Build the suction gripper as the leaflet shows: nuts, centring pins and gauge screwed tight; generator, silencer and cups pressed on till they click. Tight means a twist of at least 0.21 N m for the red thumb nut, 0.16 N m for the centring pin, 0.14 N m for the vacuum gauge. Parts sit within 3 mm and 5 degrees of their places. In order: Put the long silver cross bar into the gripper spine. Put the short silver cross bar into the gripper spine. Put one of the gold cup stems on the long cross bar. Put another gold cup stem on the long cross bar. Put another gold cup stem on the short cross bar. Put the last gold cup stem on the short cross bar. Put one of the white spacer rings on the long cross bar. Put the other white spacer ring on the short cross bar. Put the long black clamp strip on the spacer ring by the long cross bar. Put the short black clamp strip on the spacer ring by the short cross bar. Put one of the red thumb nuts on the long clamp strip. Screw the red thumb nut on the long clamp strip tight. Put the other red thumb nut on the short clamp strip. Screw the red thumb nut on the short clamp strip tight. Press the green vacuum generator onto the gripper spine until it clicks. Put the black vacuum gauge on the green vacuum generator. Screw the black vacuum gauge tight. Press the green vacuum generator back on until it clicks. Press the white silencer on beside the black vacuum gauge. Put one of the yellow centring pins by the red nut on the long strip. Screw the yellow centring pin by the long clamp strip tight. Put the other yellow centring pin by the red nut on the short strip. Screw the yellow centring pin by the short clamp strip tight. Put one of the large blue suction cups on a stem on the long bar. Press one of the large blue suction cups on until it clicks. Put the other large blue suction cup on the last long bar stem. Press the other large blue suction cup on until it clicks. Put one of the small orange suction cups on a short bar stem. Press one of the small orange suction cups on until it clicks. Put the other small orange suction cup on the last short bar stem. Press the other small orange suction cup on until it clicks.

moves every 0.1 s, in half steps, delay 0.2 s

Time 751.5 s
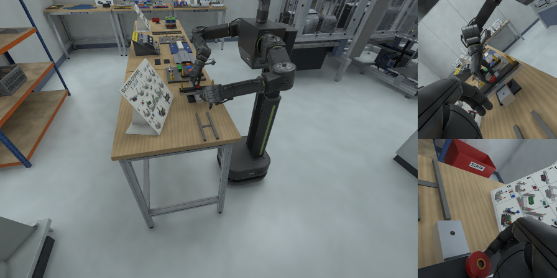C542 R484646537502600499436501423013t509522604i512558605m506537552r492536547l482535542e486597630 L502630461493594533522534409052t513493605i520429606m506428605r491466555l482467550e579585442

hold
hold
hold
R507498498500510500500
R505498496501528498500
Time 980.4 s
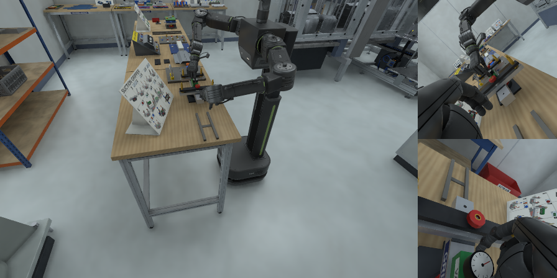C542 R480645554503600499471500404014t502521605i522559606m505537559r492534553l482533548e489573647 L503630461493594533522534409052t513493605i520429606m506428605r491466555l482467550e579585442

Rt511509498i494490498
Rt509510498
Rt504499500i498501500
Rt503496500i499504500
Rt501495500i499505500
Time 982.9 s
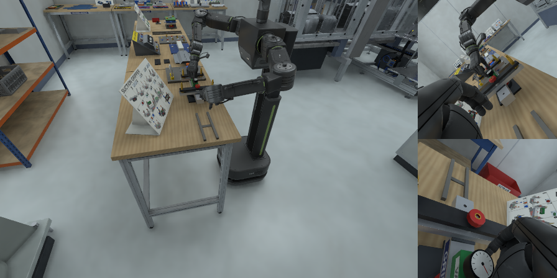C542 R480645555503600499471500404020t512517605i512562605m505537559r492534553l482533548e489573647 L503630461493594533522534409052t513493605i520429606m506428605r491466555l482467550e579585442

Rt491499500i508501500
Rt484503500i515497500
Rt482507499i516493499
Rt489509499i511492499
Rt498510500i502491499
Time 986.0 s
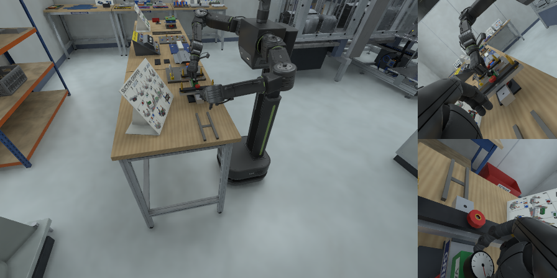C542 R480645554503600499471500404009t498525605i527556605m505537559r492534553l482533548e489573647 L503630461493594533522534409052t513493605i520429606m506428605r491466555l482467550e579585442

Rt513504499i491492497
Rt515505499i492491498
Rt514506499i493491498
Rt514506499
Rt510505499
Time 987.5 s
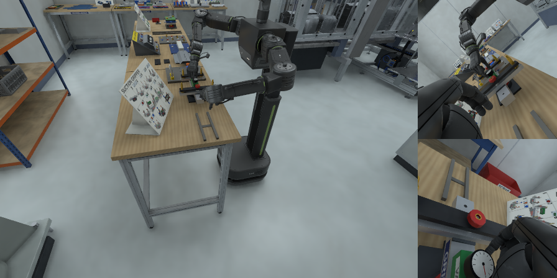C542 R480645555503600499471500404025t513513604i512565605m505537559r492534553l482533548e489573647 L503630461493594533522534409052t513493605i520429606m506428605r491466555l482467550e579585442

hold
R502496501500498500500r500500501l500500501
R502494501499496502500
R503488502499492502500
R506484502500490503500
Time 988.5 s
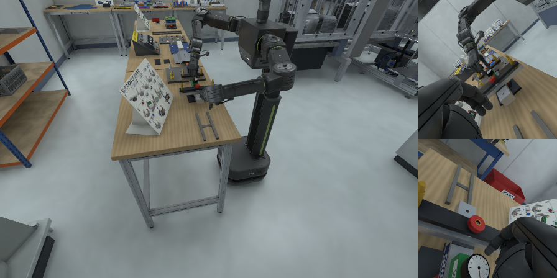C542 R481641554501600500480500402025t513513604i512566605m505536562r492534555l482533550e489570647 L503630461493594533522534409052t513493605i520429606m506428605r491466555l482467550e579585442

hold
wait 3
Rt500498500i501503501m500500502
Rt500491501i502508502m499502515
Rt500484501i505517501m499518534
Rt500481499i505517499m500546539
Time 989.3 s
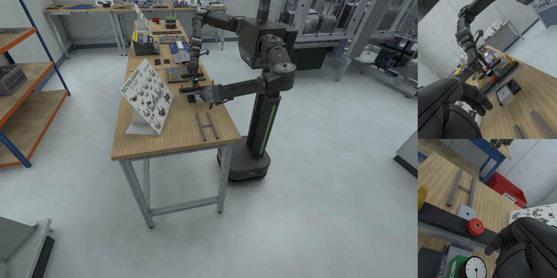C542 R481640554500600499482499402026t513512605i513567605m505536564r492534555l482533550e490570648 L503630461493594533522534409052t513493605i520429606m506428605r491466555l482467550e579585442

Rt501488499i505515498m501546528
Rt500491498m501533510
Ri502503499m501515500
Ri501501500m500509499
hold
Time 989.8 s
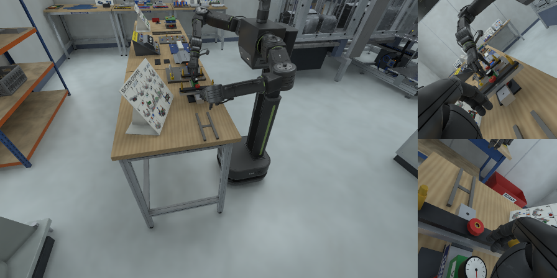C542 R481640554500600499482499402080t513492604i519588604m505583606r492534555l482533550e490570648 L503630461493594533522534409052t513493605i520429606m506428605r491466555l482467550e579585442

Rt500504501i500493501m500495500
R502502504t500510501i500487501m500488500
R502504504t500512501i500487500m500488500
R503508502t500512500i500489500m500488500
R503510502t500511500i500496500m500490500
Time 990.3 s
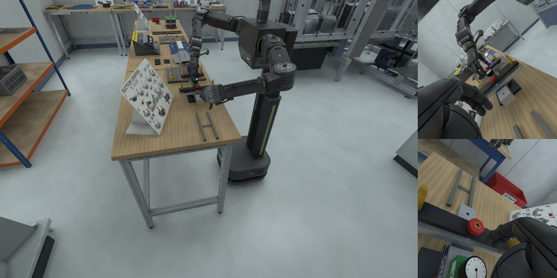C542 R481640554500600499482499402070t513496605i520579606m505580605r492534555l482533550e490570648 L503630461493594533522534409052t513493605i520429606m506428605r491466555l482467550e579585442

R502514501t500504500i500494500m500495500
R500516503t500505500m500496500
R502514504t500504500i500498500m500499500r500500499
R502512504t500499500i500499500r500499500
R502508504t500500499r500500501
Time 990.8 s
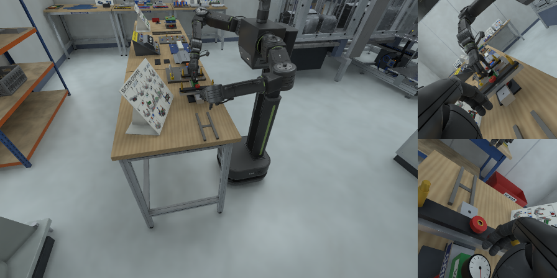C542 R481643554500600499482499402049t513508605i520569605m505570605r492534555l482533550e489572647 L503630461493594533522534409052t513493605i520429606m506428605r491466555l482467550e579585442

R502506501t500504500i500496500m500497500r500500499
Rt500501500i501500500m500499500r500501500
Rt500501500i501500500
Ri500501500r500500501
hold
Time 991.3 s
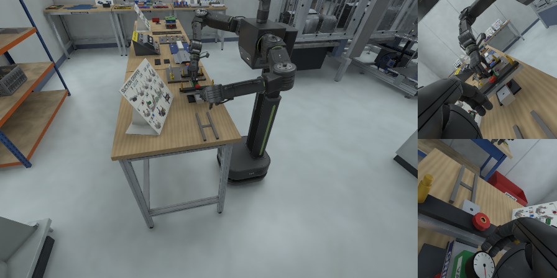C542 R481644554500600499482499402044t513511605i520568605m505568605r492534555l482533550e489573647 L503630461493594533522534409052t513493605i520429606m506428605r491466555l482467550e579585442

hold
Rt500504500i500496500m500496500
Rt500505500i500495500m500495500
Rt500505500i500495500m500495500
Rt500504500i500495500m500495500
Rt500504500i500495500m500495500
Rt500504500i500495500m500495500
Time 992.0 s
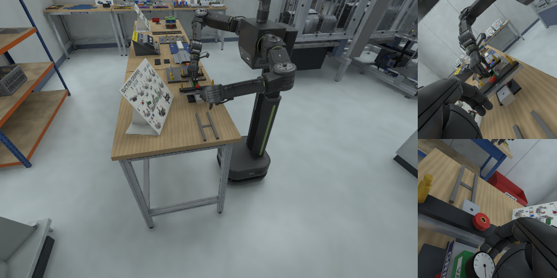C542 R481644554500600499482499402035t513515604i520563605m505563605r492534556l482533550e489573647 L503630461493594533522534409052t513493605i520429606m506428605r491466555l482467550e579585442

Rt500501500i500499500m500499500
Rt500508499i499496499m500496499r500500499
Rt501519495i499491497m500491496r500500497l500500498
Rt503529490i498486496m500486494l501500498
hold
Rt503529490i498485496m499485495r500500498l501501498
Rr500500498l500500498
Rr500500498
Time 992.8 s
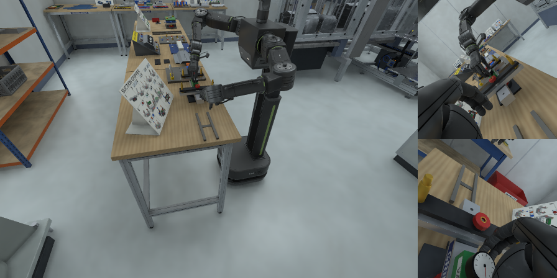C542 R481644554500600499482499402028t513519604i520560605m505559605r492534552l483534547e489573647 L503630461493594533522534409052t513493605i520429606m506428605r491466555l482467550e579585442

Rr500500498l500500498
hold
Rr500500498l500501498
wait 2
R502500504t502528490r500501498l500501499
R502504504
R502510504
R503514502
R502516504r499501499l500500499
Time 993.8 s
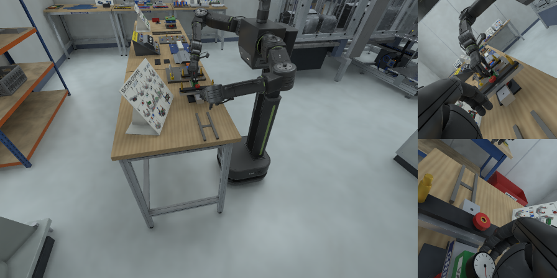C542 R481645554500600499482499402028t513519604i520560605m504559605r492535548l482535543e489573647 L503630461492594533522534409052t513493605i520429606m506428605r491466555l482467550e579585442

hold
R500512503
R500510503
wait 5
R502512504
hold
hold
R500508503
R500504503
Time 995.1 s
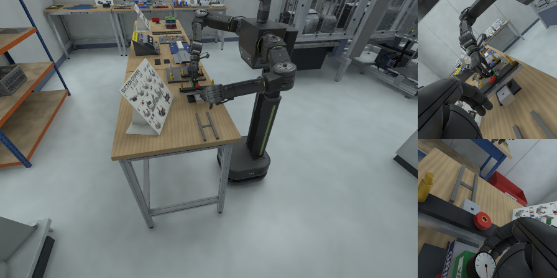C542 R481645554500600499482499402028t512519604i520559605m504559605r491535547l481535543e489573647 L503630461492594533522534409052t513493605i520429606m506428605r491466555l482467550e579585442

R500502503
R502498504
R502496504
R502494504
hold
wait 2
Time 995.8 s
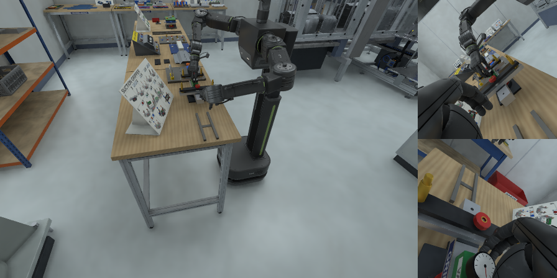C542 R481645554500600499482500402028t512519604i520559605m504559605r491535547l481535543e489573647 L502630461493594533522534409052t513493605i520429606m506428605r491466555l482467550e579585442

hold
hold
R500496503
R500494503
R500492503
R503492502
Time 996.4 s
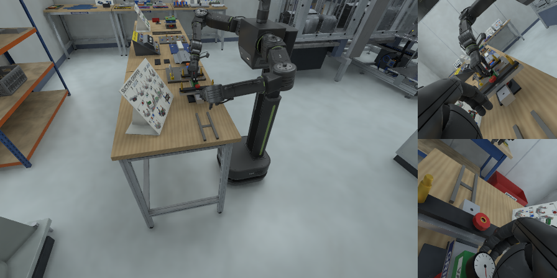C542 R481644555500600499482499402028t512519604i520559605m504559605r491535547l481535543e489573647 L503630461493594533522534409052t513493605i520429606m506428605r491466555l482467550e579585442

R503492502
R503492502
hold
hold
hold
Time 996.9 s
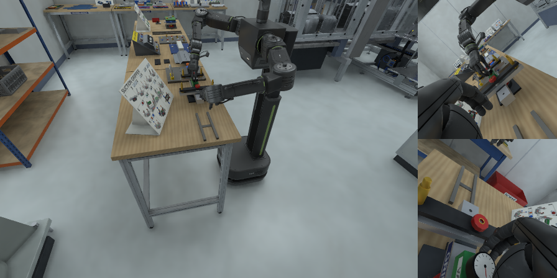C542 R481643555500600499482499402028t512519604i520559605m504559605r491535547l481535543e489572648 L503630461493594533522534409052t513493605i520429606m506428605r491466555l482467550e579585442

R502496501
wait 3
R502500504
R502502504
R503504502
R502504501
R503504500
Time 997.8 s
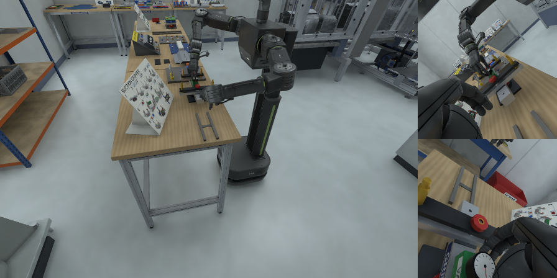C542 R481643555500600499482499402028t512519604i520559605m504559605r491535547l481535543e489572648 L503630461493594533522534409052t513493605i520429606m506428605r491466555l482467550e579585442

R502504501
hold
hold
hold
Rt502529489i498484495m501485494r500501500
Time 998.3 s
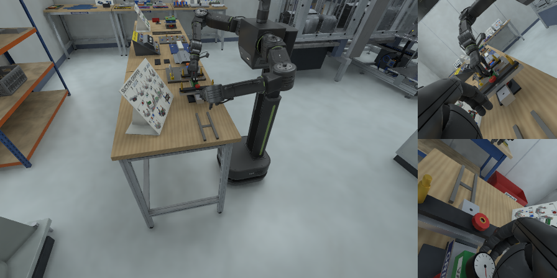C542 R481644554500600499482499402028t512519604i520559605m504559605r491535547l481535543e489573647 L503630461493594533522534409052t513493605i520429606m506428605r491466555l482467550e579585442

R503502502t503533487i498482495m501483493
R503508502
R503514502
R500516503
R500516503
R500514503
